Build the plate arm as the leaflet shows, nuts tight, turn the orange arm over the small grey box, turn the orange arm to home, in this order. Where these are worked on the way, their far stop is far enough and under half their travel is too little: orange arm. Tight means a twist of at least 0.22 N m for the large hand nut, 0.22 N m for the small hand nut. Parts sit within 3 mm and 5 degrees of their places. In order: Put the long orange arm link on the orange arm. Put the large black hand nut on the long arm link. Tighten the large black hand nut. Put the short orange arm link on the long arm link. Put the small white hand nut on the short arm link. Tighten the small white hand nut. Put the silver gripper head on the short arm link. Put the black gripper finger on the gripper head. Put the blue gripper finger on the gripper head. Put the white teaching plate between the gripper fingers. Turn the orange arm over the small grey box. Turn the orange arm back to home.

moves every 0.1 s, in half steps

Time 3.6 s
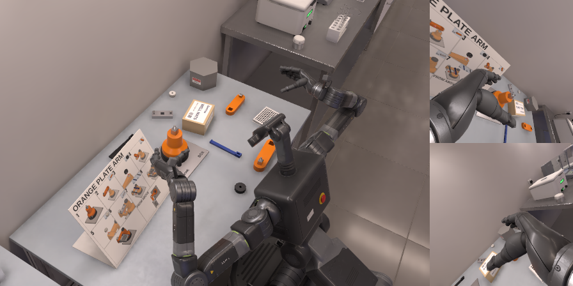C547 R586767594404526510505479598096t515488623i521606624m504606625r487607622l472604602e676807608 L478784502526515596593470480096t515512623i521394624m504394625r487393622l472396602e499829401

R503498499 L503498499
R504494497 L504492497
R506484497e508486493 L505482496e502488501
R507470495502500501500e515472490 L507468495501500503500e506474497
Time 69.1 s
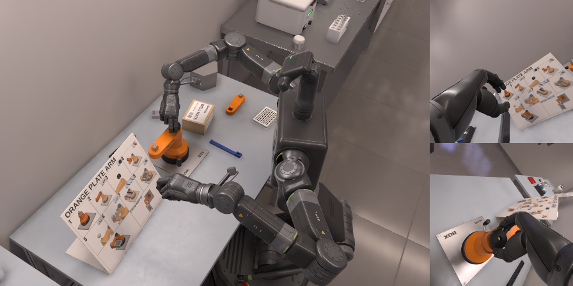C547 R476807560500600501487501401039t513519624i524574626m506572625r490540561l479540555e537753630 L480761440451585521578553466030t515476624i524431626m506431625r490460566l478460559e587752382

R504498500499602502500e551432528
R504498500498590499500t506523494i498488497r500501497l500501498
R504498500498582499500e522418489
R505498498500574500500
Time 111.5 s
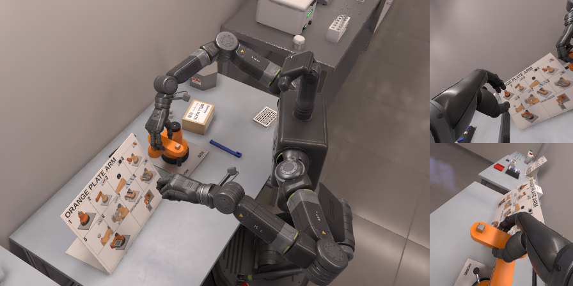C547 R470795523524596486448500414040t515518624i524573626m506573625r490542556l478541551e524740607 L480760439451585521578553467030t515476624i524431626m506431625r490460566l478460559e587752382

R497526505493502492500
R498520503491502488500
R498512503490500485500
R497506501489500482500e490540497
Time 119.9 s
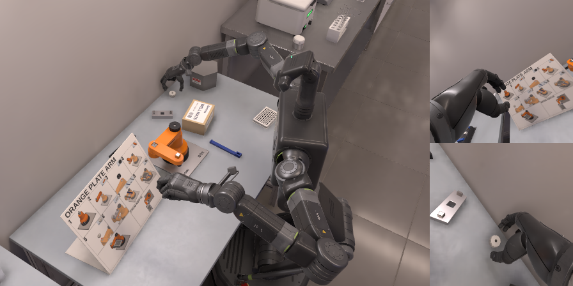C547 R469840660500600499400500509060t515509625i524585626m507582625r490540566l479539559e565764649 L481760440451585521578553466030t515476624i524431626m506431625r490460566l478460559e587752382

hold
Rm498504500
hold
Rm498505500
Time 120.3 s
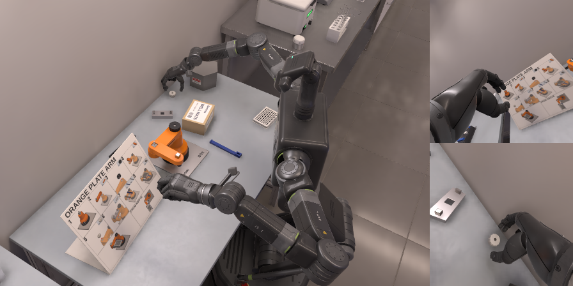C547 R469841660500600500400500509060t515509625i524585626m508582626r490540566l479539559e564765649 L481760439451585521578553467030t515476624i524431626m506431625r490460566l478460559e587752382

R493510508t500505500i500495500m499495500
R488528509
R485544510i500495500m499494500e468516487
R488546505t500504500i500495500m499494500e475516488
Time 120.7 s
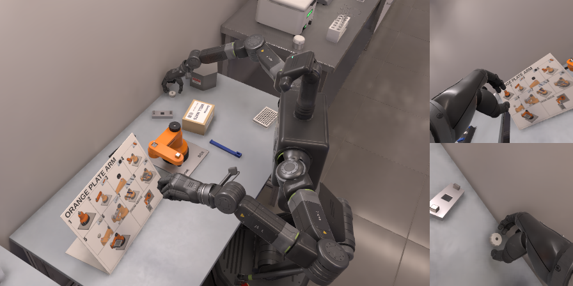C547 R468846662499600500400499510047t515513625i524579626m507571625r490540566l479539559e562767648 L481760439451585521578553467030t515476624i524431626m506431625r490460566l478460559e587752382

R491532504499502497500t500504500i500495500m499495500
R494518503t500504500i500494500m499495500
Rt500505500i500494500m499495500
R497500501t500505500i500494500m500495500
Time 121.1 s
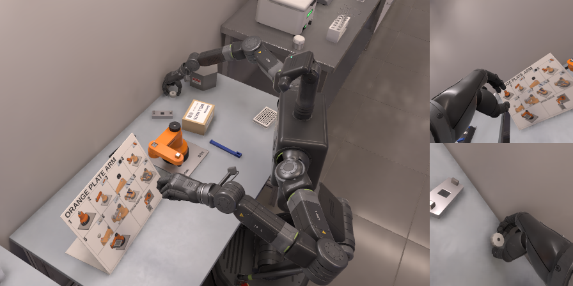C547 R467849662500600500401500510034t515518625i524572626m506563625r490540566l479539559e560768647 L481760440451585521578553467030t515476624i524431626m506431625r490460566l478460559e587752382

Rt500505500i500494500m500496500
Rt499500500i500494500m500501500
Ri500494500m500501500
Ri500494500
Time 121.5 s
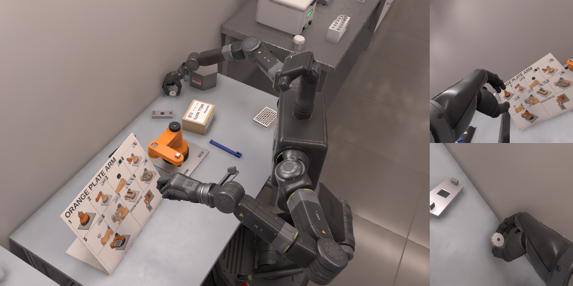C547 R467849662500600500401501511030t515519625i524565626m507562625r490540566l479539559e560768647 L481760440451585521578553466030t515476624i524431626m506431625r490460566l478460559e587752382

Ri500494500
Rt501510499i499497499m500497499r500500499
Rt502521496i498494497m499493497r500500497l500500498
Rt503530492i498489496m499488495l501500497
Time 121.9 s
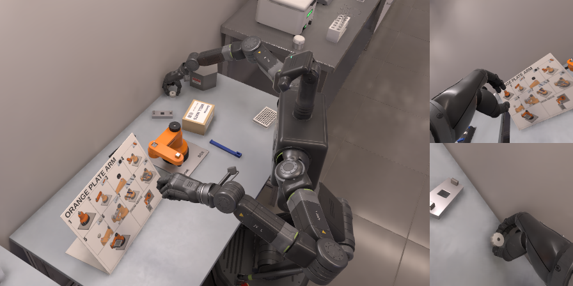C547 R467849662501600500401501511026t515522625i524564626m506561625r490540564l478539558e560768647 L481760440451585521578553466030t515476624i524431626m506431625r490460566l478460559e587752382

Rt502525493i498487496m499489496r500500497
Rt502519495i498488496m500492496r500500497l501501498
Rr500500497l501500498
Rm500493497r500500497l500500498
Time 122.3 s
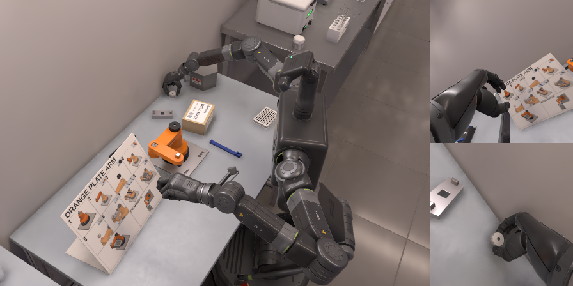C547 R467849662501600500401501511025t515522624i524564626m506560624r490540561l479540556e560768647 L481760440451585521578553466030t515476624i524431626m506431625r490460566l478460559e587752382

Rr500500497l500500498
hold
R499498497r500501497l500501498
hold
hold
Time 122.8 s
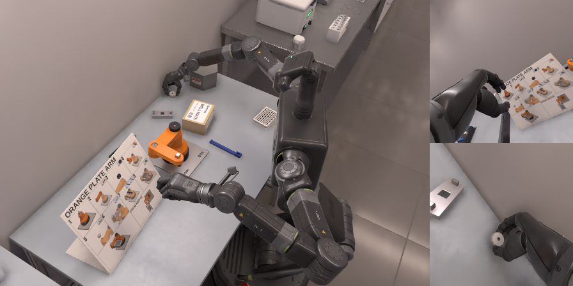C547 R467849662501600500401501511025t515522624i524564626m506560625r491541557l479541552e560768647 L481760440451585521578553466030t515476624i524431626m506431625r490460566l478460559e587752382

Rr499501499l500501499
hold
R501496498
R499482493t501519495r500502499
R499464481
R497444457500492500500
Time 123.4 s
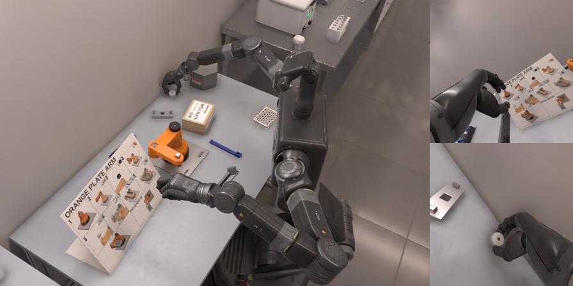C547 R467847660500600500401500511025t514522624i524564626m506560625r490543556l478542551e560766647 L481760440451585521578553466030t515476624i524431626m506431625r490460566l478460559e587752382

R496434429500484500500
R493434407500472500500
R493438398498464499500t502520495i498488496m500492497e503470499
R493444395498458499500t502523494i497486495m500491496
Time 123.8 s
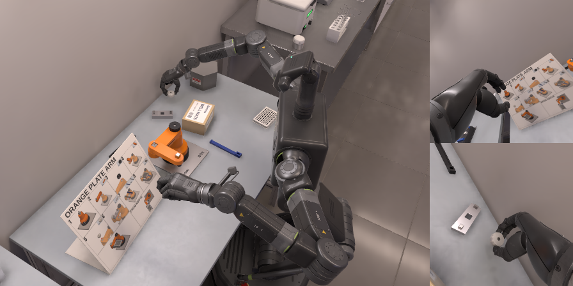C547 R466835644500600500400500495025t514522624i524564626m506560625r490543556l478542551e563761648 L481760440451585521578553467030t515476624i524431626m506431625r490460566l478460559e587752382

R492450399498458499500t503525493i497485495m500490496
R494458405500458500500t503527492m499489495
R494458409500456500500t502519495i498488496m499493497l500500499
R495460415498456499500
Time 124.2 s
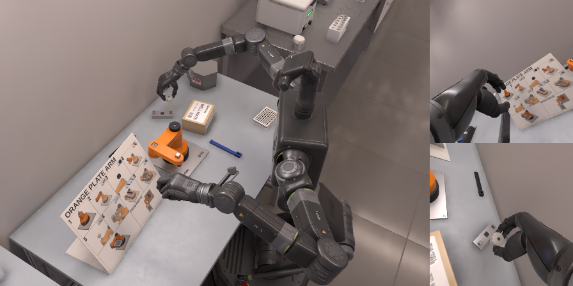C547 R464826626500600500406500467025t514523624i524564625m506560625r490543556l478542551e560758647 L481760440451585521578553466030t515476624i524431626m506431625r490460566l478460559e587752382

R495462419498456499500
R494464421498458499500t502520495e470490483
R493462423500456500500t502519495
R493462423500456500500
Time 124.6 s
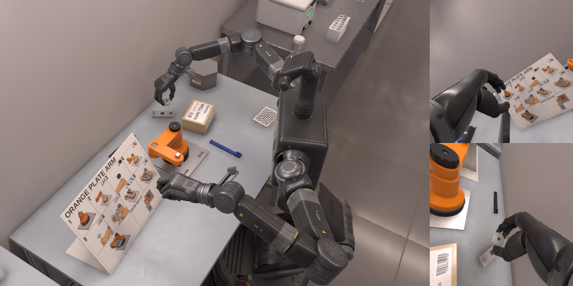C547 R463818610501600500419501441025t514522624i524564625m505560625r490543556l478542550e555757644 L481760440451585521578553466030t515476624i524431626m506431625r490460566l478460559e587752382

R497466425498456499500
R496466426498458499500
R495466428500458500500
R494464425500456500500e453492465
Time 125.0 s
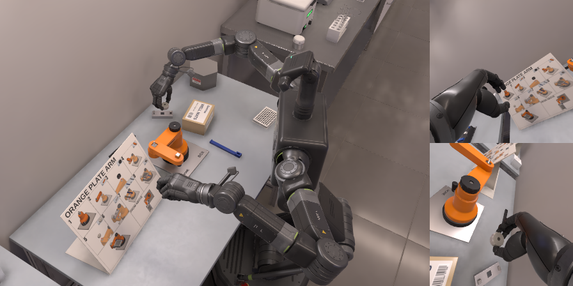C547 R462813597501600500437501423025t514522624i524564625m505560625r490543556l478542550e547757639 L480760440451585521578553467030t515476624i524431626m506431625r490460566l478460559e587752382

R497464425498456499500e451490461
R496464426498458499500e455488458
R496464426499458502500e452490455
R495464424499456502500e452488447
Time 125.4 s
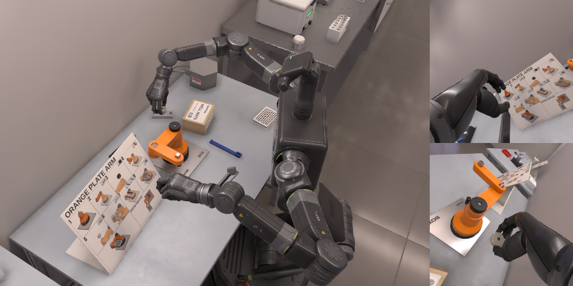C547 R461806583501600500462500408025t514522624i524564625m505560625r490543556l478542550e538754631 L480760439451585521578553467030t515476624i524431626m506431625r490460566l478460559e587752382

R497466425500456500500 Le500502500
R496462422500458500500
R495464419500458500500
R495456415500458500500e448486420
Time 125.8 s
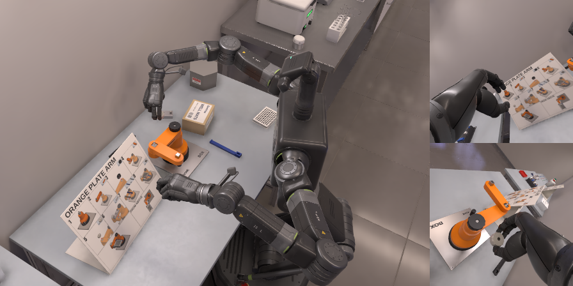C547 R460799566501600500493500400025t514522624i524564625m505560625r490543556l478542550e528753620 L480760439451585521578553467030t515476624i524431626m506431625r490460566l478460559e587752382

R495458410500456500500e449480407
R495458403500458500500e450480394
R494460396500458500500e453486379
R495476391500460500500t501519496e461498370
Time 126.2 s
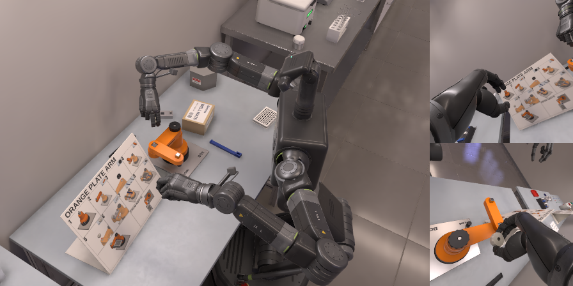C547 R458791547501600500522500402025t514522624i524564625m505560625r490543556l478542550e518750600 L480760439451585521578553467030t515476624i524431626m506431625r490460566l478460559e587751382

R495494391500464500500e469506363
R497520420500474500500e481514395
R499538453500484500500
R501534487t502520495i498487496
